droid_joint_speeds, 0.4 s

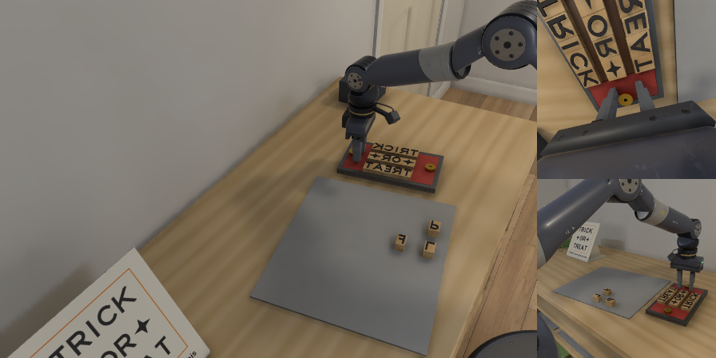R joints -3 70 43 0 67 -17, 692 35 835, 0 0 -100, -35 94 -1, 34. Torso joints 505. Camera 138 851 1553, 58 -51 -63, -71 -70 -7

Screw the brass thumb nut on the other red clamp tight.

[-0.09, -0.01, 0.02, 0.00, -0.02, 0.09, 0.70, 0.000]
